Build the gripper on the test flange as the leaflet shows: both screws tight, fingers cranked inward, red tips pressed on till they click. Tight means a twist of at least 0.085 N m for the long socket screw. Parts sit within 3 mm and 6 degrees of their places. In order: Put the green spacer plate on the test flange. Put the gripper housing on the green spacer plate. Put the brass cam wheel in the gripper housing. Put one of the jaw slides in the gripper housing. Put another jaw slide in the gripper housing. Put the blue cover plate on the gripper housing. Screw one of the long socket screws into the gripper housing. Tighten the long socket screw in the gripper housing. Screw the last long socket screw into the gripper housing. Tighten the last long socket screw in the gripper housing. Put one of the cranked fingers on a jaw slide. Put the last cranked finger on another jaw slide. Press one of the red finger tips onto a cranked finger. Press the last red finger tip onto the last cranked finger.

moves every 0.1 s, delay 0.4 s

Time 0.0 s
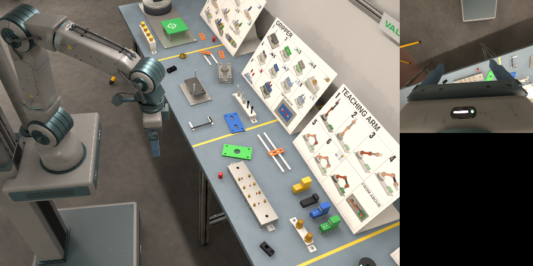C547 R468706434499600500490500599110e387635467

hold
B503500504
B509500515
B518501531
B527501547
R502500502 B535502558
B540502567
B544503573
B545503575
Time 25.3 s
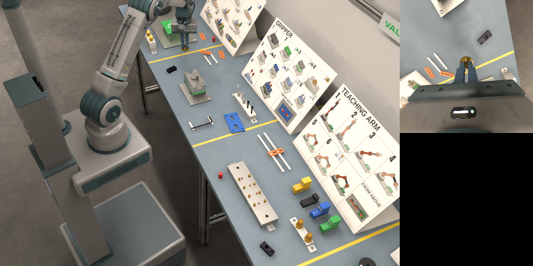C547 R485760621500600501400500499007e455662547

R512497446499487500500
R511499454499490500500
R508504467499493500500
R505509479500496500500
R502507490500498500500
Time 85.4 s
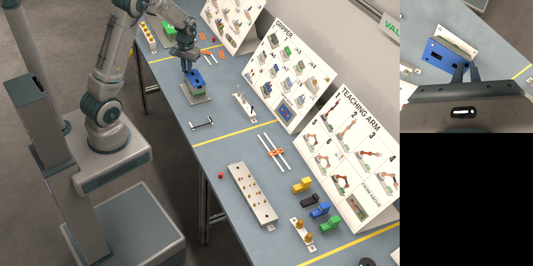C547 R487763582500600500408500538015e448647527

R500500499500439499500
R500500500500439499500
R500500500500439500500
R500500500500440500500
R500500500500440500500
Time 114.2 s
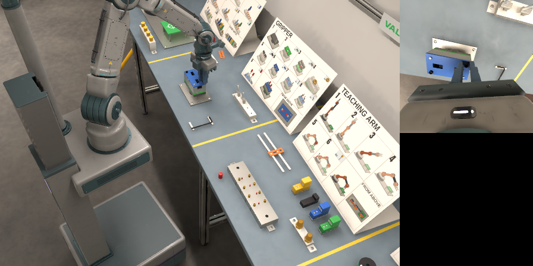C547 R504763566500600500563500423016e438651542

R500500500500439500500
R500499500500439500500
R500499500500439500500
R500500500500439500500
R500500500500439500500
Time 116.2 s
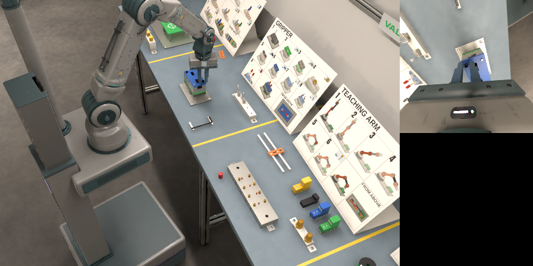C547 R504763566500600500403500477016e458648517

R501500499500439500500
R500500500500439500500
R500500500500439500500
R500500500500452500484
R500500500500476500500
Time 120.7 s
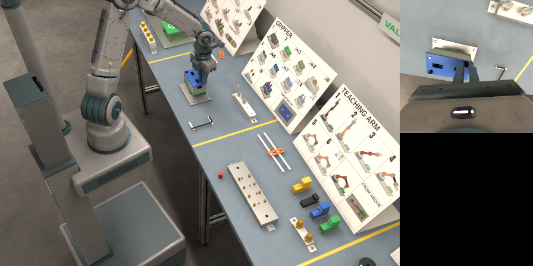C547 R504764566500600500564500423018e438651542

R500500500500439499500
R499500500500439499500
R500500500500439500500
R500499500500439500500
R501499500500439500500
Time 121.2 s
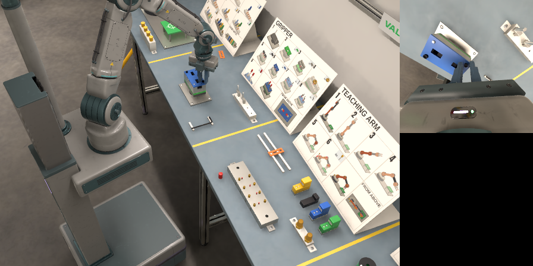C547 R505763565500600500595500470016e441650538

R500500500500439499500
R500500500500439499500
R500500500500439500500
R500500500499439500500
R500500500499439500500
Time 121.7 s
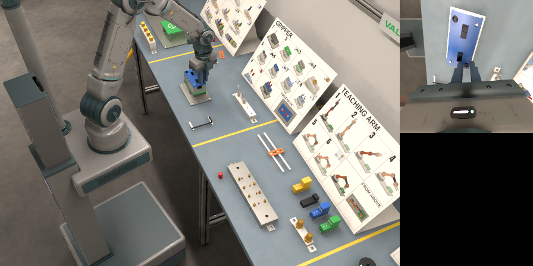C547 R504763566500600500569500572016e446648531

R499500500500439500500
R500500500500439500500
R500500499500439500500
R500500500500439500500
R500500500500439499500
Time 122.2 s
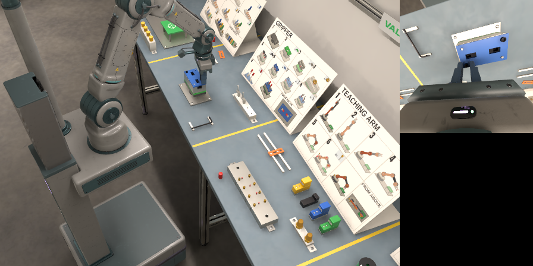C547 R504763566500600500465500594016e451647525

R500500500500439499500
R500500500500439500500
R500500500500439500500
R500500500500439500500
R499500499500439500500
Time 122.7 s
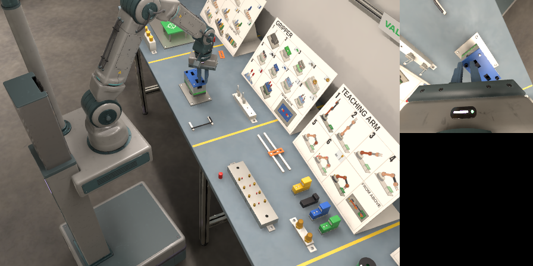C547 R505763566500600500400500510016e456647519

R500500500500439500500
R500500500500439499500
R500500500500439499500
R500500499500439500500
R500500500500444500484
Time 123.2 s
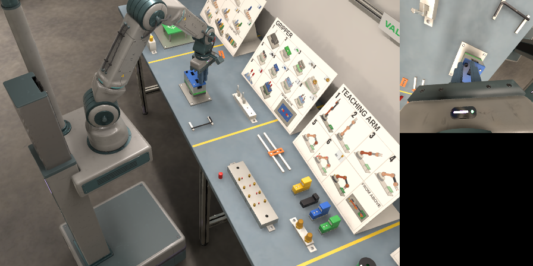C547 R504763566500600500448500415016e462649512

R500500500500464500500
hold
hold
R500501500500504500500
R500501500500525500500
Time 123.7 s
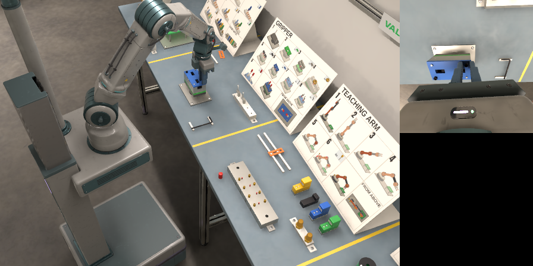C547 R505763566500600500552500414009e468651505

R500501500500548501500
R500501500500559500500
R500501500500561500500
R500501500500562500500
R500501500500562500500
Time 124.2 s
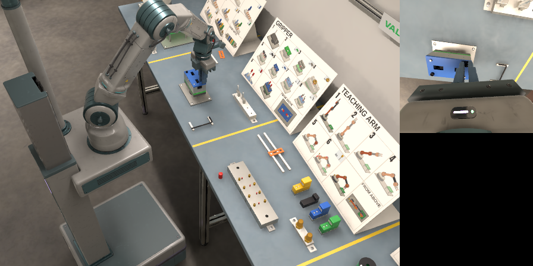C547 R505763565500600500550500413008e468651506

R500501500500561500500
R500501499500561501500
R500501499500561501500
R500501499500561500500
R500501499500561500500
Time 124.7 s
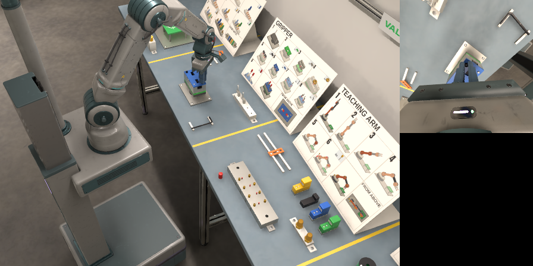C547 R504763566500600500446500416008e461649512

R500501499500561501500
R500501499500561501500
R500501499500561501500
R499501499500561501500
R499501499500561501500
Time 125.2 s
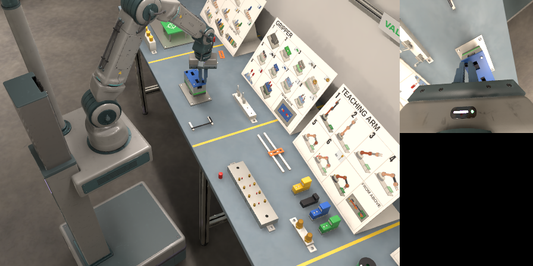C547 R505763566501600501401501512008e455647519

R499501499500561501500
R499501500500561501500
R499501500500561501500
R499501500500561501500
R500501500500561501500
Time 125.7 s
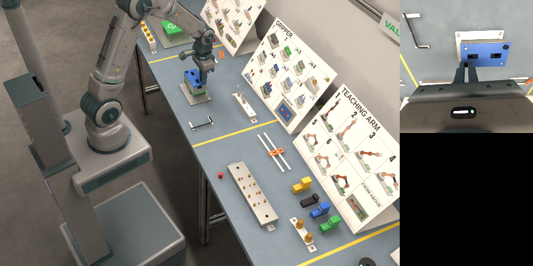C547 R505763566501600500467500594008e451647524

R500501500500561501500
R500501500500561500500
R500501500500561500500
R500501500500561500500
R500501500500561501500
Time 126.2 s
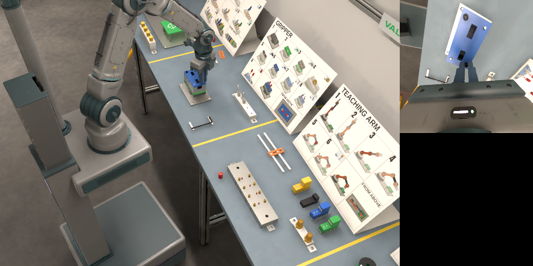C547 R505763565500600500570500571008e446648531

R500501500500561501500
R500501500500557500500
R500501500500536500500
R501501500500514500500
hold
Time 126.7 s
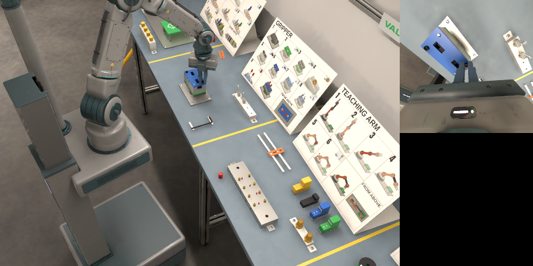C547 R504763565500600500595500468008e441650538

hold
R501501500500500500510
R501501500500500500508
R500500500500495500500
R499499500500476500500
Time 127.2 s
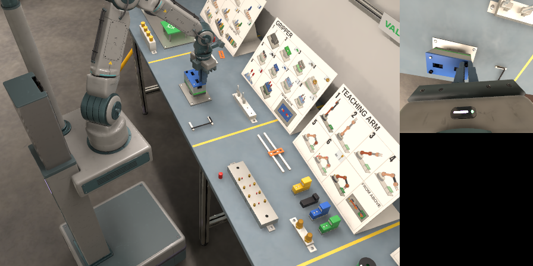C547 R504763566500600500564500423008e438651542

R500499500500455499500
R501500500500445499500
R500499500500443500500
R500499500500443500500
R500500500500443500500
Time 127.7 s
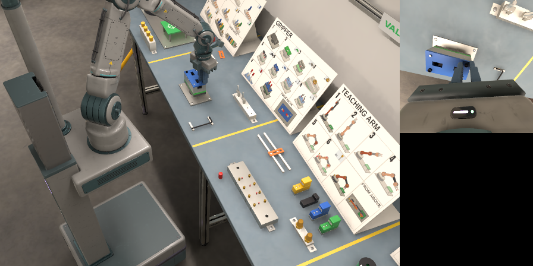C547 R504763566500600500574500433016e439651541

R500500500500443499500
R500500500500443499500
R499500500500443500500
R500500500500443500500
R500499500500443500500
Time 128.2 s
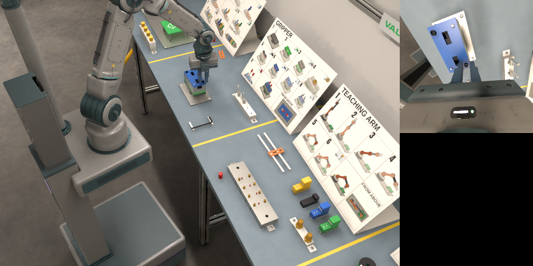C547 R505763566500600500596500528016e444649534

R500500499500442500500
R500500500500442500500
R500500500500443499500
R500500500500443499500
R499500500499443500500
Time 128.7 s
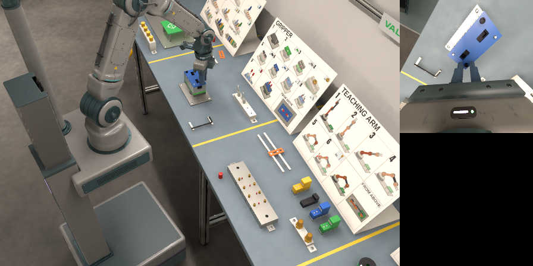C547 R505763566500600500523500597016e448647528

R500500500499443500500
R500500500500443500500
R500500499500443500500
R500500500500447500484
R500500500500466500500
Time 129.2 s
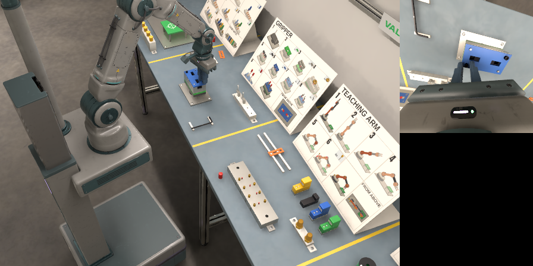C547 R504763566500600500427500569016e453647522

R500500500500487500500
hold
R500500500500504500500
R500500500500524500500
R500500500500546500500
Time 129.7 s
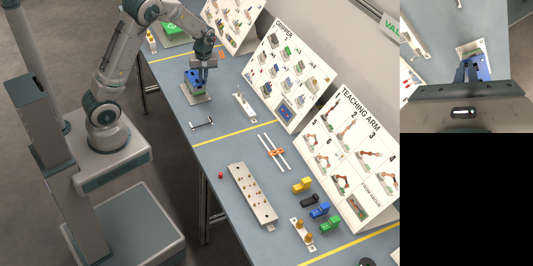C547 R505763566499600500401499484008e457648517

R500500500500556500500
R500500500500558500500
R500500500500558500500
R500500500500558500500
R500500500500558500500
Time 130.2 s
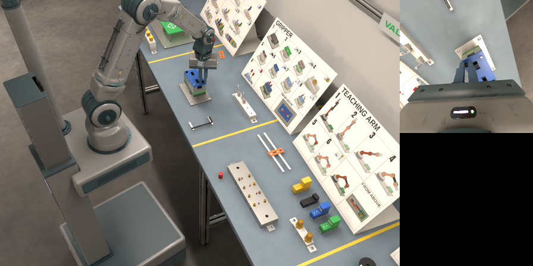C547 R505763566500600500401500516008e456647519

R500500500501559500500
R500500500501559500500
R500500500500556501500
R500500500500543501500
R500500500500496500500
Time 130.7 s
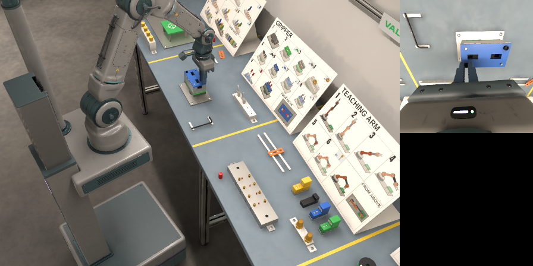C547 R505763566500600500466501594008e451647525

hold
hold
hold
hold
R500500500500525500500
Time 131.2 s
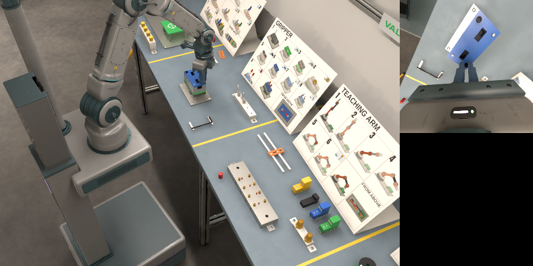C547 R504763566500600499532501595008e448648529

R500500500500549500500
R500500500500560500500
R500500500500561500500
R500500500501562500500
R500500500501558500500
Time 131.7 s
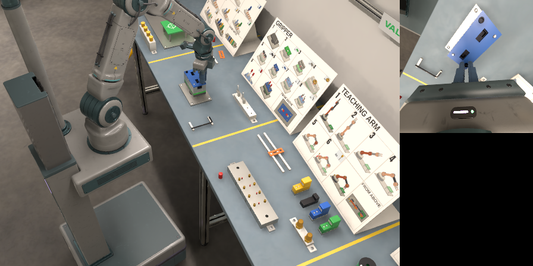C547 R504763566500600499546500589009e448648529

R500500500500537500500
hold
R500500500500502500500
hold
R500500500500500500510
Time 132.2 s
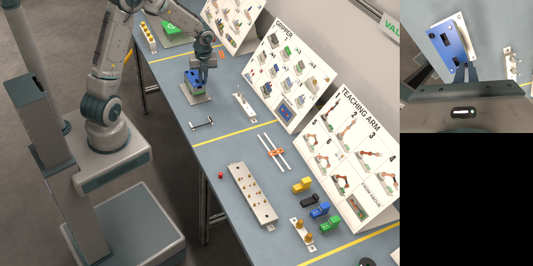C547 R504763566500600500600500504009e443649535

R500500500500500500508
hold
hold
R501499499500499500500
R504493498500492500500
R509487497500483500500
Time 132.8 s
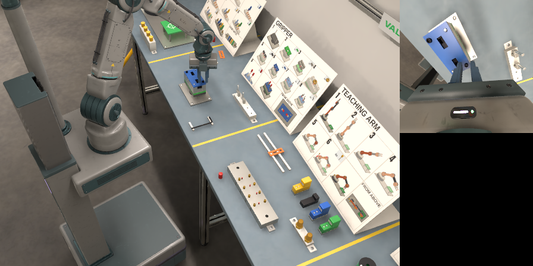C547 R504763566500600499600500499017e442649536

R516489495500471500500
R520495494500461500508
R521500493500457500500
R520501494500456499500
R518502494500456499500
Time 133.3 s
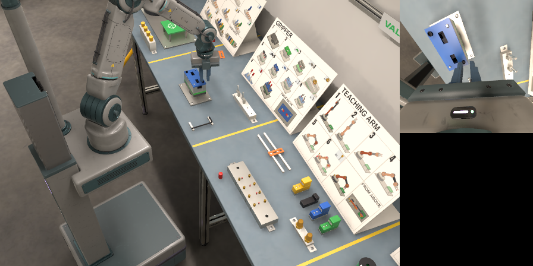C547 R507760565500600499599500516016e443648534

R517502494500456500500
R517501494500456500500
R517501495500456500500
R516501495500456500500
R516502495500456499500
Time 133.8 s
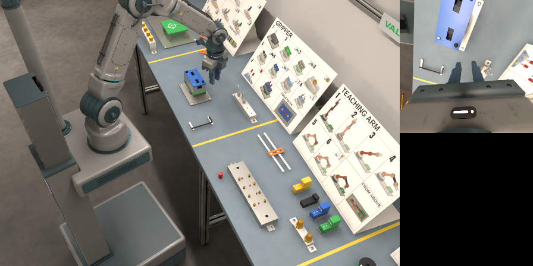C547 R517760561500600500558500581024e451650530

R517502495500455499500
R516502495500455500500
R517501495500456500500
R516501494500456500500
R516501494500456500500
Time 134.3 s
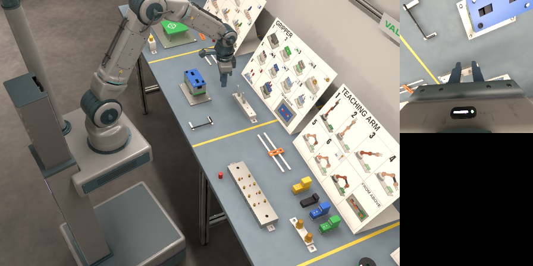C547 R526761558501600500481500598024e460652525

R517501495500456500500
R518502495500456499500
R519502494500456499500
R520503493500456500500
R520505493500457500500
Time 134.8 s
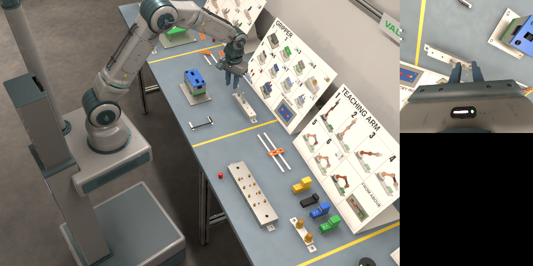C547 R535761556500600500416499554024e469655519

R517510495500465500500
R513512496500474499500
R507509498500486499500
R502503499500495500500
hold
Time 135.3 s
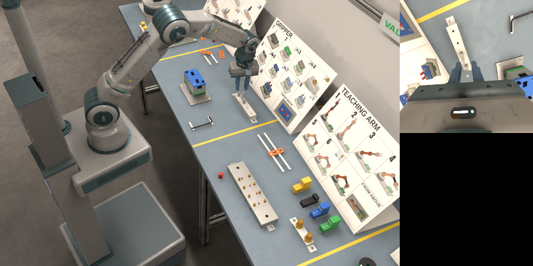C547 R545763552499600500402499478024e478661513

hold
R500513501
R500526501
R501530501
R500524501
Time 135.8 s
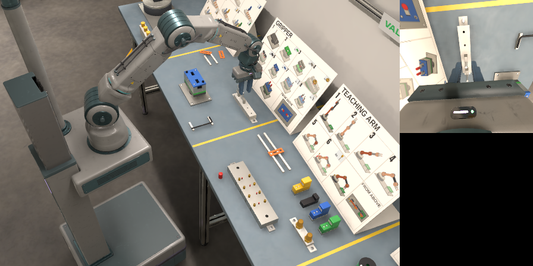C547 R548766551499600500408499461024e482664511

R499514500
R500506500
hold
hold
R500500500500500500476
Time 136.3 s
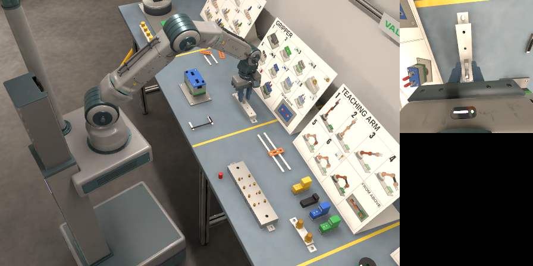C547 R548778552499600500408499461024e486669513

hold
hold
hold
hold
hold
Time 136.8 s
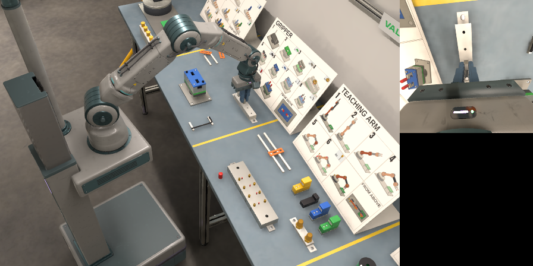C547 R548779552499600500408499461010e486670513

R500487500
R498472500
R492457502
R484452505
R470458510
R457470514501500500500
R448483517
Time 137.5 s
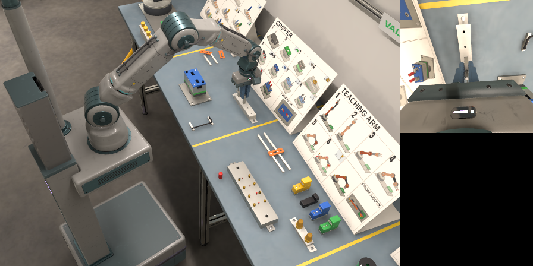C547 R547771552499600500408500461009e484667512

R445490518
R444494518500501501500
R444494518
R449495516501500501500
R456497514
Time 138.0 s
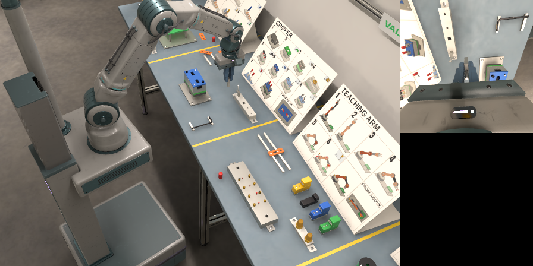C547 R527754559500600501408501461009e468653511

R469503510
R481508506500500501500
R491507503
hold
hold
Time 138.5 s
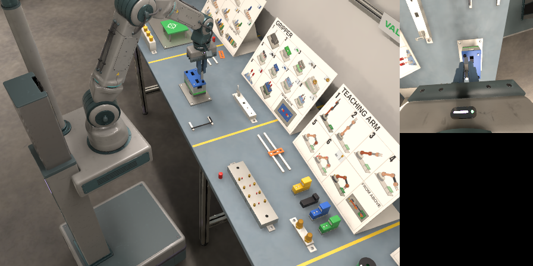C547 R501752567500600502408500462009e453644512

hold
hold
R501501498
R502502496
R502502496
R502502496
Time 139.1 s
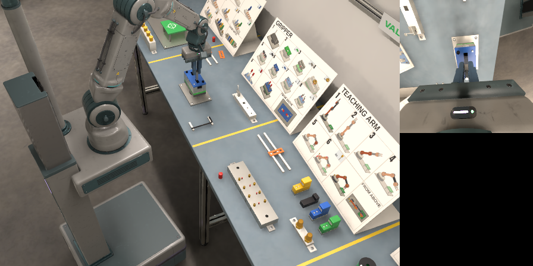C547 R498754569499600502408500462009e452644513

R501503497
R500505499
R500505500
R500505500
R500505500
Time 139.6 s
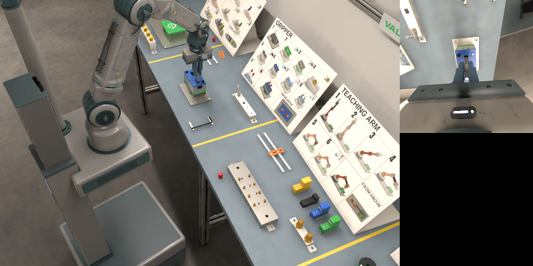C547 R499755567499600502408500462009e452644512

R500505500
R500504500
R500504500
R500505500
R500505500
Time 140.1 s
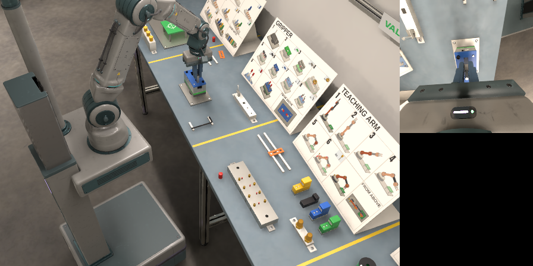C547 R499758567499600502408500462009e453645513

hold
hold
hold
R501501500
R501501500500500500510
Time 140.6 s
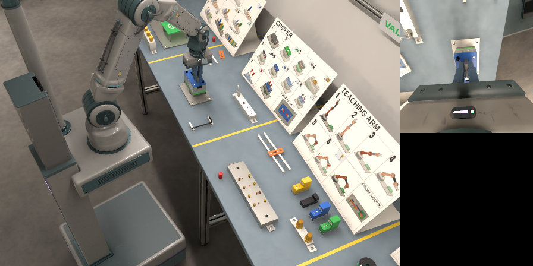C547 R499761567499600502408500462009e455646514

R500501500500500500509
hold
hold
hold
hold
R500493500
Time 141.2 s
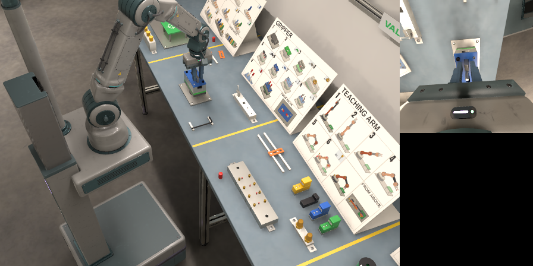C547 R499761567499600502408500462018e455646514

R500486500
R500477500
R503473499
R521482498
R541497497500500500506
R553510496499500500500
R555516496
